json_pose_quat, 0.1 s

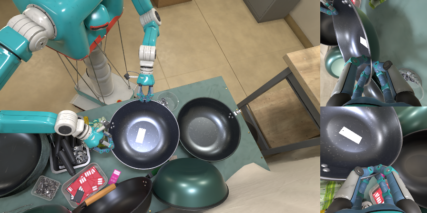R 425 -463 169, 71 6 -70, -1 -100 -10, 0, tips 0 -5 122, 6 0 122, 0 9 123, -12 0 122. L 450 -199 170, 32 -66 -68, -85 12 -52, 3, tips 0 3 122, 15 0 122, 0 -13 122, -7 0 123. Camera 577 -544 987, -5 39 -92, 89 43 13
{"right": {"position": [0.425, -0.463, 0.169], "rotation": [0.043, -0.921, 0.023, -0.387], "gripper": 0.000, "thumb": [0.000, -0.005, 0.122], "index": [0.006, 0.000, 0.122], "middle": [0.000, 0.009, 0.123], "ring": [-0.012, 0.000, 0.122]}, "left": {"position": [0.450, -0.199, 0.170], "rotation": [0.066, 0.532, -0.746, 0.396], "gripper": 0.003, "thumb": [0.000, 0.003, 0.122], "index": [0.015, 0.000, 0.122], "middle": [0.000, -0.013, 0.122], "ring": [-0.007, 0.000, 0.123]}}

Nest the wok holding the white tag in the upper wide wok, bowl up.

{"right": {"position": [0.448, -0.445, 0.203], "rotation": [0.053, -0.917, 0.019, -0.394], "thumb": [-0.002, 0.022, 0.098], "index": [-0.027, 0.000, 0.089], "middle": [-0.003, -0.028, 0.086], "ring": [0.026, 0.000, 0.087]}, "left": {"position": [0.468, -0.183, 0.205], "rotation": [0.065, 0.531, -0.740, 0.408], "gripper": 0.000, "thumb": [-0.001, -0.024, 0.097], "index": [-0.020, 0.000, 0.093], "middle": [-0.001, 0.023, 0.090], "ring": [0.031, 0.000, 0.083]}}
